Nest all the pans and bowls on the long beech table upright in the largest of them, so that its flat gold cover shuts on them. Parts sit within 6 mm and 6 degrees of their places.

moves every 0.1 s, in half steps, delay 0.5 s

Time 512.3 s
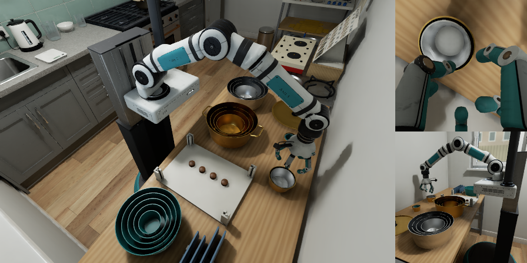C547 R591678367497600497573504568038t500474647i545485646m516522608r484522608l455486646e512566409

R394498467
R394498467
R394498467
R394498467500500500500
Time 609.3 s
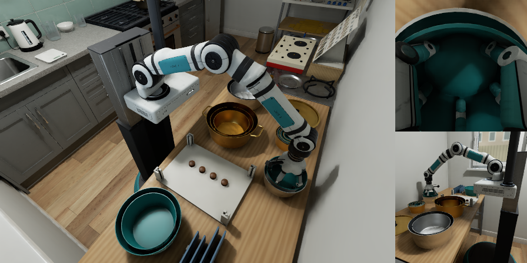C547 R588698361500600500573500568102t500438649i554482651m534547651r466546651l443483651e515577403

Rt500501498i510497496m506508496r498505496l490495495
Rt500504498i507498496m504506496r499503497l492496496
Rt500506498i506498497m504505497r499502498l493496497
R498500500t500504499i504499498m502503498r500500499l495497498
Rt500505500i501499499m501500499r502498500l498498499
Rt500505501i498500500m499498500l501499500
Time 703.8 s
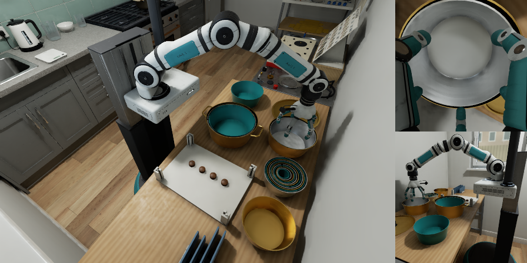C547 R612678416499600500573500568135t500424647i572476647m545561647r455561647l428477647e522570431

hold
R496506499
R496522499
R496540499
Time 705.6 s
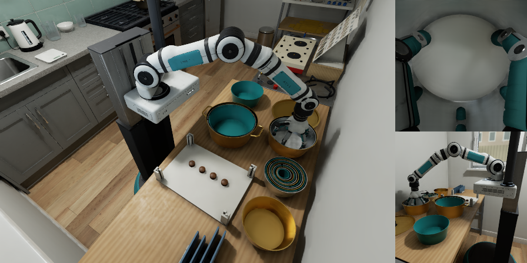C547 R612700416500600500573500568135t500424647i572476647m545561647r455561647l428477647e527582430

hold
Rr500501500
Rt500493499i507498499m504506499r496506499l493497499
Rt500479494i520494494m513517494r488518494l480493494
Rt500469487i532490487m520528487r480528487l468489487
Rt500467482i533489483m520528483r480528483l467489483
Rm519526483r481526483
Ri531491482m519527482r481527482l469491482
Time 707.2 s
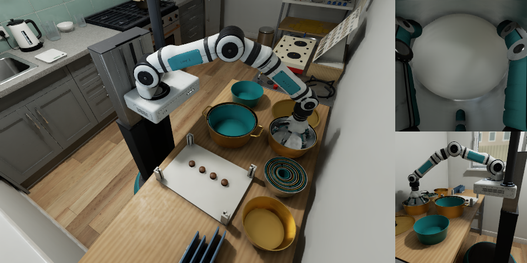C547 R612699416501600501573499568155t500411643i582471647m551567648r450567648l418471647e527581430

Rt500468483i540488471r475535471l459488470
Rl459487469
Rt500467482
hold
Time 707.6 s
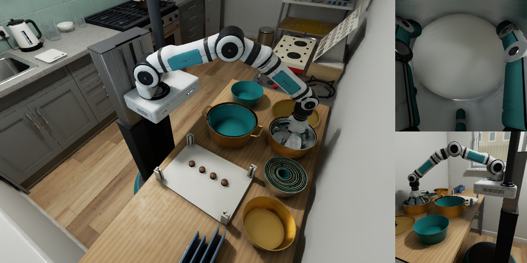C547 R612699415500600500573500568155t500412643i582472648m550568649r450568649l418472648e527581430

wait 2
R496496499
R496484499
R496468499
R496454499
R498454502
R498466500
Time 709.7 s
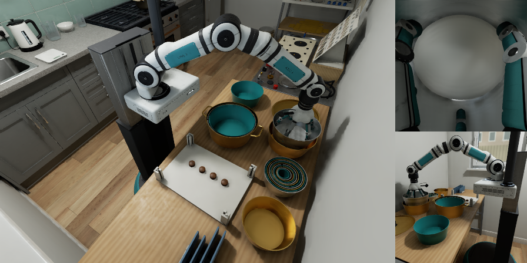C547 R612680415500600500573500568156t500411645i582473648m550568649r450568649l418472649e522570430

R402496442
R402496442
R402496442
R402496442
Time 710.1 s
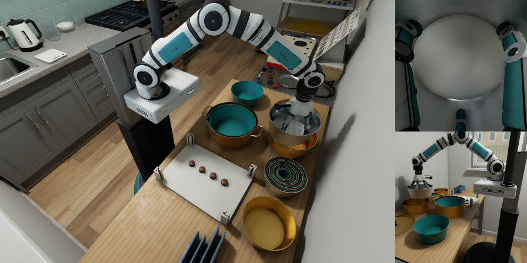C547 R600666408501600500573499568156t500411645i582473648m550568649r450568649l418472649e511555428

R401496444
R401496444
R400496442
R400496442
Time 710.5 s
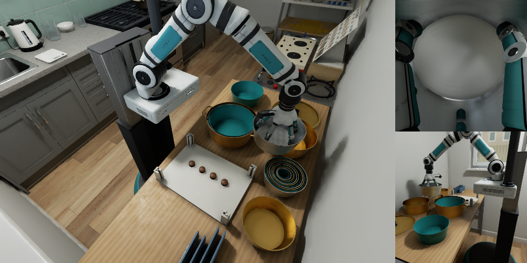C547 R579666395501600500573499568156t500411645i582473648m550568649r450568649l418472649e499545424

R402496442
R404496442
R402496442
R401496444
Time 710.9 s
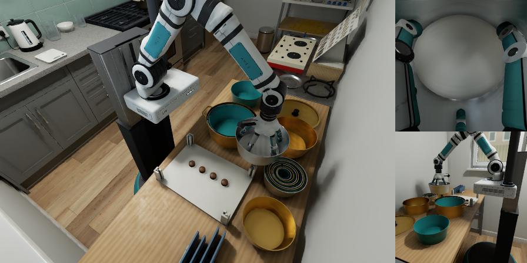C547 R558666383501600500573499568156t500411645i582473648m550568649r450568649l418472649e488539420

R402496442
R402498442
R402498442
R403496444
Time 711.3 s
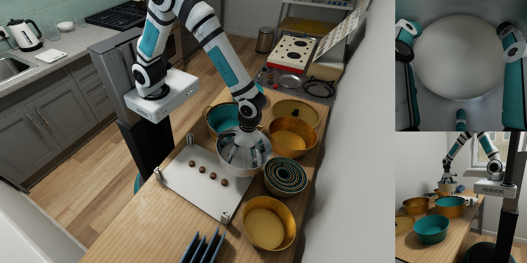C547 R538666370501600501573499568156t500411645i582473648m550568649r450568649l418472649e478535417

R403496444
R401496444
R402498442
R404498442
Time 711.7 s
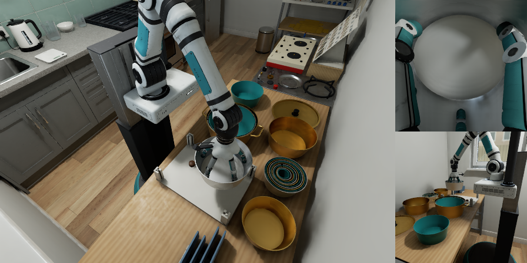C547 R517666357501600501573499569156t500411645i582473648m550568649r450569649l418472649e469533414

R404498442
R403496444
R403496444
R403496444
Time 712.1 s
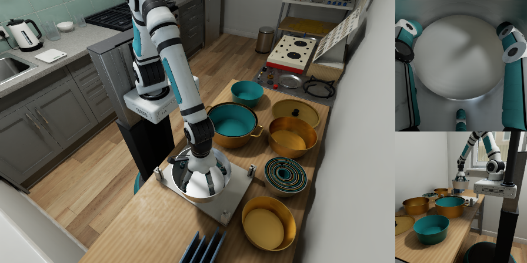C547 R496665345501600501573499568156t500411645i582473648m550568649r450569649l418472649e462532410

R403500444
R411522448
R424548456
R452576472
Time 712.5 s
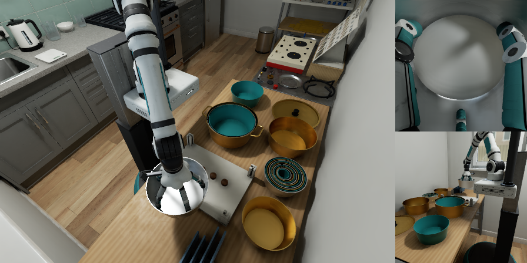C547 R475666332501600501573499568156t500411645i582473648m550568649r450569649l418472649e456534404

R480594489
R496596499
R502582502
R503558505
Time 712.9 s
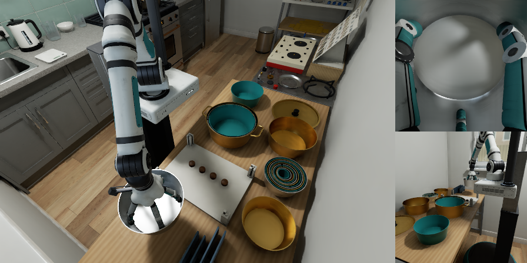C547 R455668320501600501573499568156t500411645i582473648m550568649r450569649l418472649e449538396

R501538504
R499524504
R500518502
R502508502
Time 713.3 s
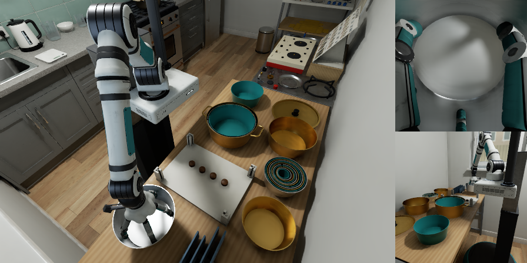C547 R448687315500600501573499568156t500411645i582473648m550568649r450569649l418472649e447548383

hold
hold
R500498502
Rt500496500i513497494m509514492r490513492l485497492
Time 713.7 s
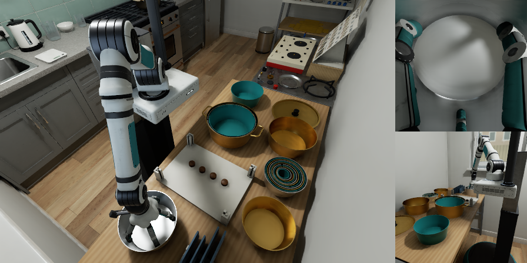C547 R449697315500600501573499568156t500411645i582473648m550568649r450569649l418472649e447554377

Rt500499501i499501498m500501497r500500497l502502498
Rt500502502i496502498m498498497r502497497l505503498
Rt500505500i493502496m496495496r504494496l508503497
R498500502t500509500i494502498r504495498l506503498
Rt500510500i499500499m499499499r501499499l501501499
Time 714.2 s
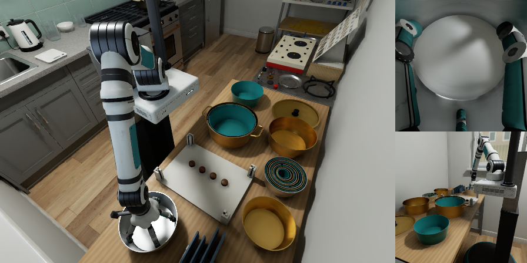C547 R449699315500600500573500568156t500411645i582473648m550568649r450569649l418472649e447555376

Rt500503500i499500500m499499500r501499500l501501500
Rt500502500m499499500l501500500
Rt500498500
Rt500512502i480507502m488483502r512483502l520506502
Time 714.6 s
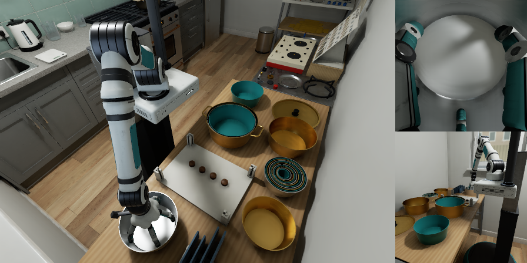C547 R449699315500600500573500568149t500413647i576475648m547565648r453565647l424475648e447555376

Rt500501500i499500500m499500500r500499500l500500499
R501498504t500506500i494502501m496495501r504495501l506502501
Rt500496498i509497498m506508498r494508498l491497498
R501498504m504505499l494498499
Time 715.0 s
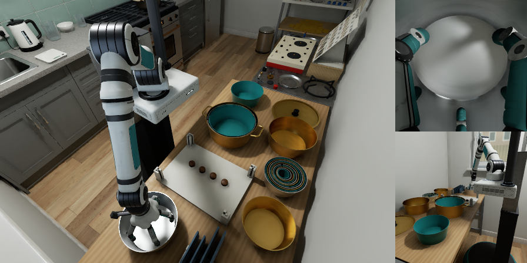C547 R449699315500600500573500568139t500422647i574476647m545562647r455563647l427476647e447555376

hold
hold
hold
R500468502t500499500i501500500m501501500l499500500
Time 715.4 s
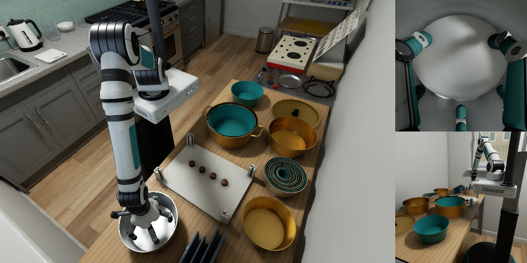C547 R449699316500600501573500568126t500427648i567478648m541557648r459557648l433478648e447555376

R500434502t500495500i505499500m503504500r498504500l496499500
R501408504t500492500i508498500m505507500r496506500l492498500
R507400509t500493500i507498500r496506500l493498500
R527406518
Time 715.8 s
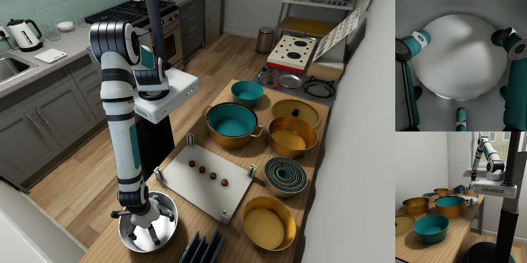C547 R449699316500600500573500568136t500424646i572476647m545562647r455562646l428476647e447555376

R552424532500500500500
R574454546
R587480554
R592496557
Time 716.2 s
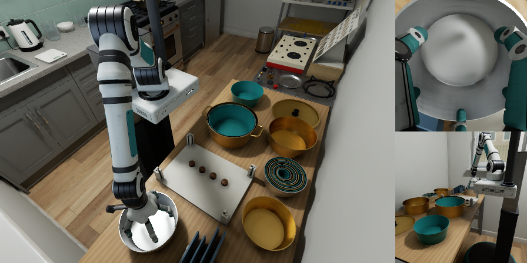C547 R449685316500600500573500568148t500418646i578475647m549567647r452566646l422475647e447548383

R592498559
R592498559
R592498557
R592500557
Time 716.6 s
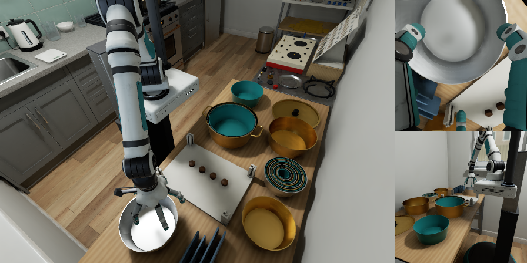C547 R462671324500600500573500568154t500415646i581474646m550569647r450569646l419474647e451538395

R590500559
R590498557
R590498557
R592498557
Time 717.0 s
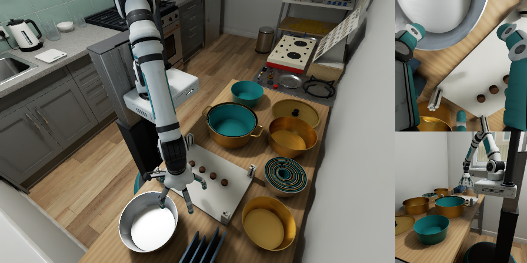C547 R482671336499600499573501568154t500415646i581474646m550569647r450569646l419474647e458535402

R592498557
R590498557
R590498557
R590498557
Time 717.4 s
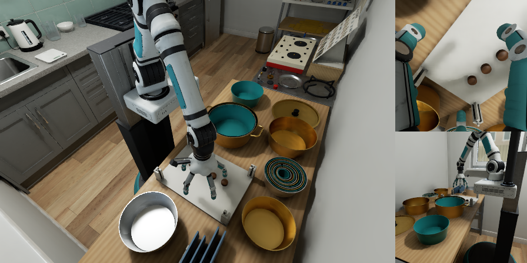C547 R502671348499600499573501568154t500415646i581474646m550569647r450569646l419474647e465534408

R590500557
R591498555
R591498555
R590498557
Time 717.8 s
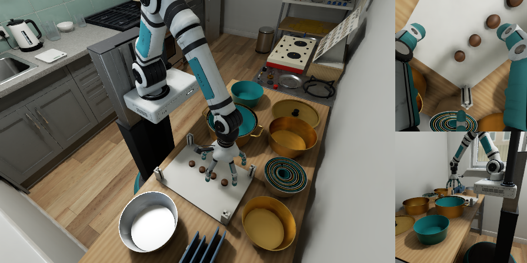C547 R522671361499600499573501568154t500415646i581474646m550569647r450569646l419474647e473534412

R590498557
R590498557
R591500555
R591498555
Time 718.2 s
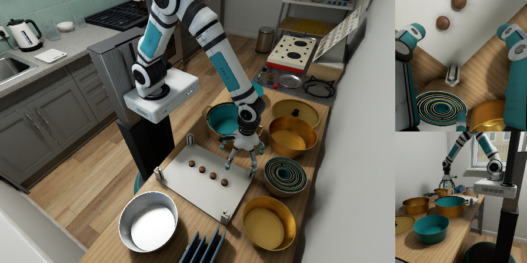C547 R542671373499600499573501568154t500415646i581474646m550569647r450569646l419474647e482537416

R589498554
R588498556
R590498557
R591498555
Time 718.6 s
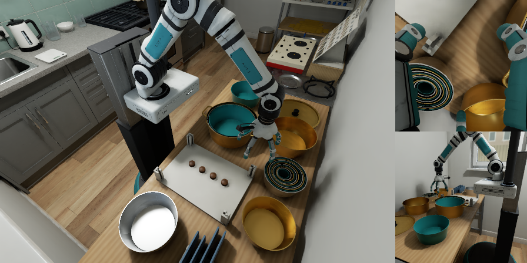C547 R563671386500600499573501568154t500415646i581474646m550569647r450569646l419474647e492541420

R591498555
R591498555
R587502554
R570520543
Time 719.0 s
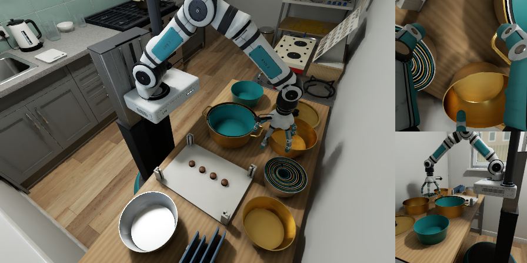C547 R583671398500600499573501568154t500415646i581474646m550569647r450569646l419474647e502548424

R548538532
R524540516
R507528505
R500512500
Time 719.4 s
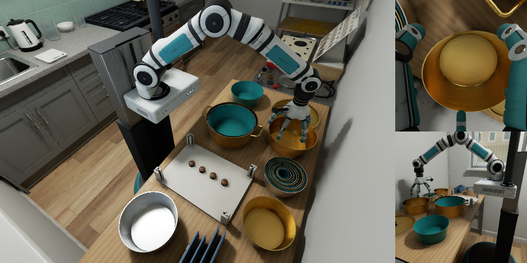C547 R603671410500600499573501568154t500415646i581474646m550569647r450569646l419474647e514558428

hold
hold
hold
hold
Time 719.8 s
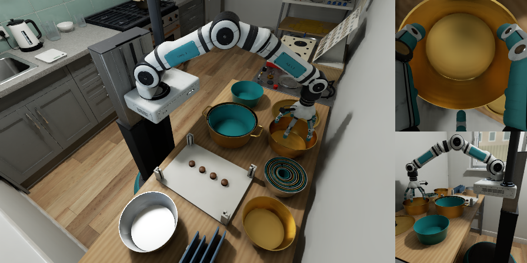C547 R612679416500600499573501568154t500415646i581474646m550569647r450569646l419474647e522569431

R494498499
R494496497
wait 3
R496514501
R496532501
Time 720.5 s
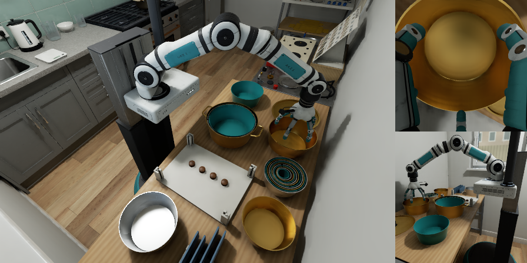C547 R612680416500600500573500568154t500415646i581474646m550569647r450569646l419474647e522570431

R498550500
R498558500502500500500
R496560499
R496552499
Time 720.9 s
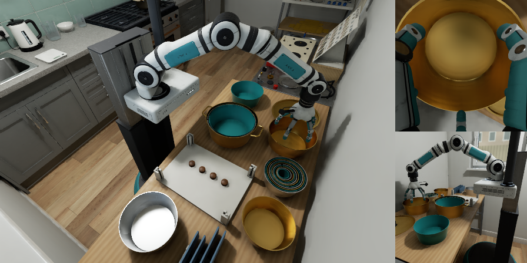C547 R612680416500600500573500568154t500415646i581474646m550569647r450569646l419474647e522570431

R498536500
R498522500
R496510499
hold
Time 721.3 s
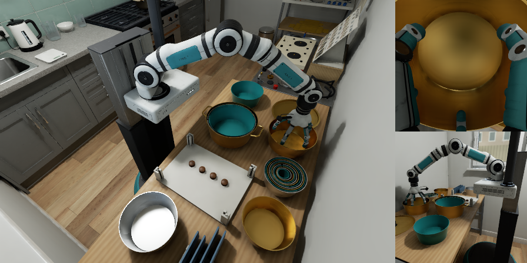C547 R612692416499600501573500568154t500415646i581474646m550569647r450569646l419474647e525576430

hold
hold
Rt500498500i502499500m501501500r499502500l498499500
Rt500495500i505498500m503504500r497504500l495498500
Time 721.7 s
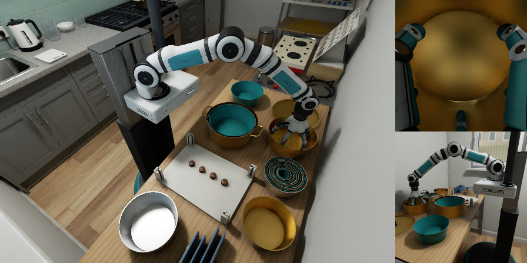C547 R612699416500600501573500568154t500415646i581474646m550569647r450569646l419474647e527581430

Rt500492498i508497498m505507498r495507498l492497498
Rt500490496i509497496m506508496r494508496l491497496
Rt500489494i510497494m506509494r493509494l490497494
R498498502t500486492i514495491m508512490r492510492l488496492
Rt500481488i519494487m512517486r489515488l482494488
Rt500476482i526492482m516522481r485521483l476493483
Rt500471477i533490477m520528476r481527478l469491478
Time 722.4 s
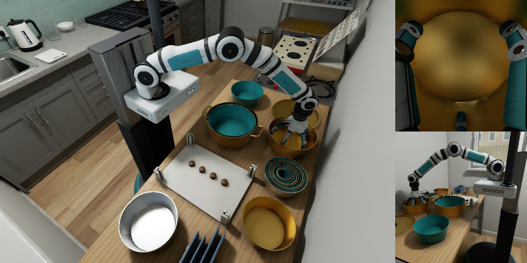C547 R612699416500600500573500568158t500410646i586472646m553573646r447573646l414472646e527581430

Rt500467472i538488470m524534469r477532471l464489471
Rt500465472i541488466m526537465r475536467l461488468
Rt500477485i534491475m521531475r479530476l468491477
Rt500485493i533492475m520531474l469492476
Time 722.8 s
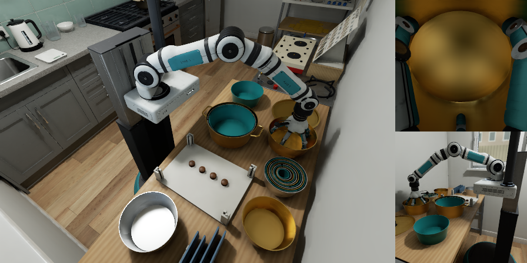C547 R612700416500600501573500568158t500406643i587471644m554574644r446574643l412471643e527581430

Rm520532474r478531473
Rt500484492l468490474
Rt500479490i534489473r478528474l468488474
Rt500477488m521530473
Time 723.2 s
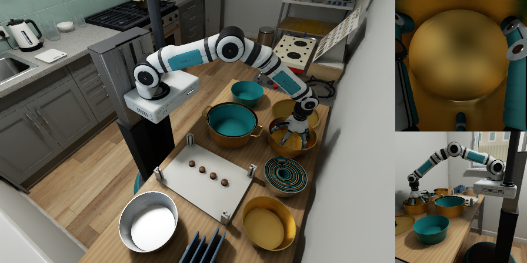C547 R612699416500600501573499568158t500403637i587469646m554572646r447572647l412470645e527581430

Rt500476487r479528474
hold
hold
hold
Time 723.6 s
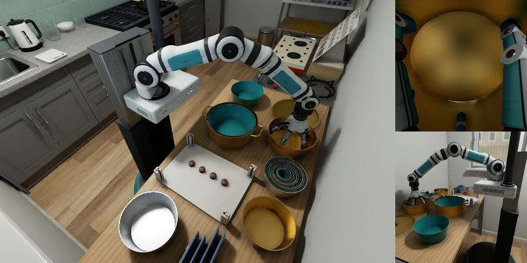C547 R612699416499600500573501568158t500405639i587472648m554573647r447574646l412472647e527581430

R498494500
R498484500
R498466500
R496454499
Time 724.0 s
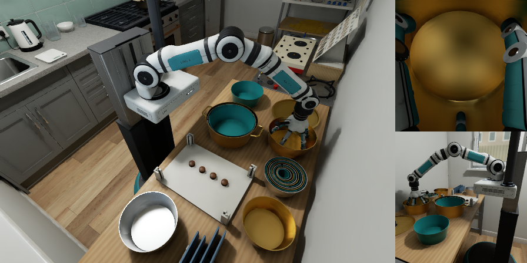C547 R612699416499600500573501568158t500404640i587472647m553573647r446573648l412471647e527581430

R496454499
R498464500
R498480500
hold
hold
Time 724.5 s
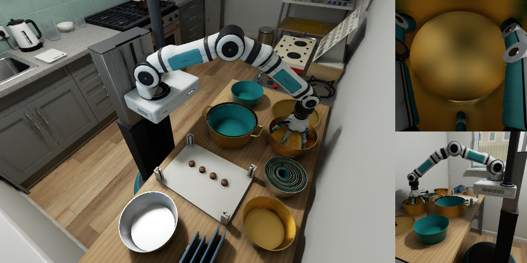C547 R612696416499600500573500568158t500404640i587472647m553573647r446573648l412471647e526579430

R496474499
R496448499
R496420499
R490408502
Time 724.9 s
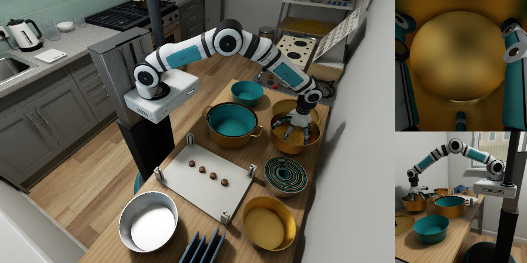C547 R612689416500600500573500568158t500404640i587472647m553573647r446573648l412471647e525575430

R466410511
R438426519
R415452527
R402478531
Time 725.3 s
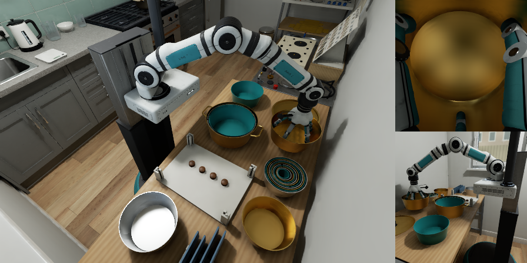C547 R612685416500600500573500568158t500404640i587472647m553573647r446573648l412471647e523572430

R396494532
R396496530
R396496532
R396496532
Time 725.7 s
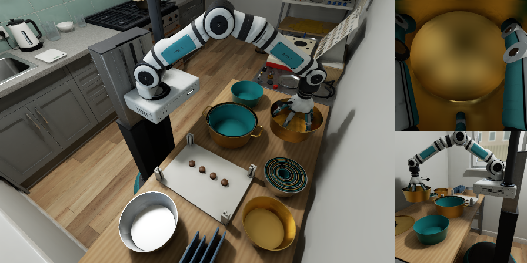C547 R605667418500600500573500568158t500404640i587472647m553573647r446573648l411471647e515559432

R396496532
R396496532
R396496532
R398500533
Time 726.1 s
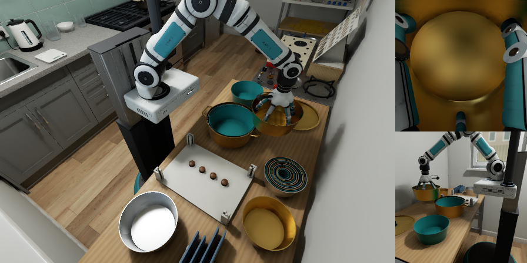C547 R584665425500600500573499568158t500404640i587472647m553573647r446573648l411471647e501544436

R404520530
R417544524
R449572514
R477590506
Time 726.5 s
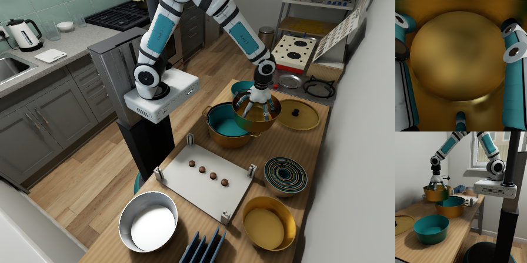C547 R562665432501600500573499568158t500404640i587472647m553573647r446573648l411471647e486534439

R492588501
R496572499
R498550500
R496532499
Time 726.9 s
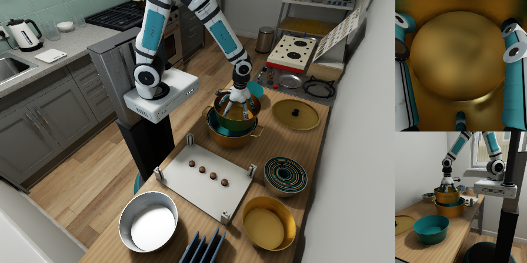C547 R542670438500600500573499568158t500404640i587472647m553573647r446573648l411471647e476530442

R496522499
R498516500
R498508500
hold
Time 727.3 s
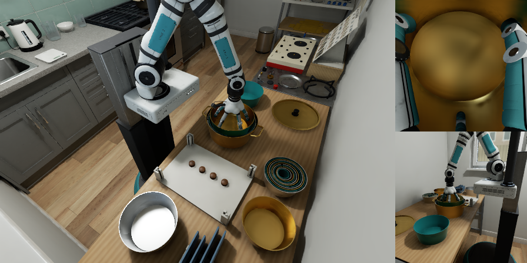C547 R539689439500600501573500568158t500404640i587472647m553573647r446573648l411471647e491537441

hold
R496498499t500488493i532489475m521529474r482525478l470489476
Rt500492497i525492483m516522483r486519485l478492484
Rt500499502i512496493m508511492r493510493l490496493
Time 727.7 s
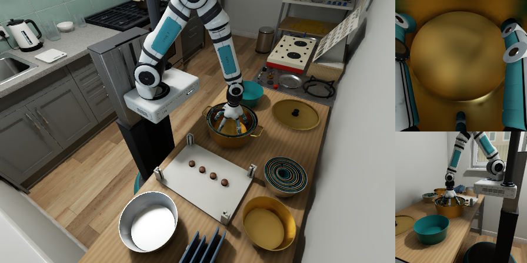C547 R539696439500600501573500568158t500404640i587472647m553573647r446573648l411471647e497540441

Rt500503505i501498499m502501499r499501498l500499499
Rt500505505i498499500m500499500r501499499l503500499
Ri498499501
hold
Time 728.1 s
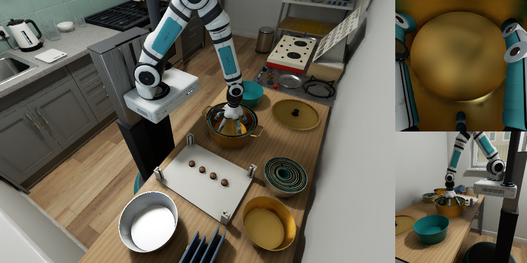C547 R539696439499600500573500568158t500405640i587473646m553574647r446574648l411472647e497541441

hold
hold
R498468500t500503500i497501500m497496500r502498499l503501500
R498436500t500507500i493503500m495494500r504495500l507502500
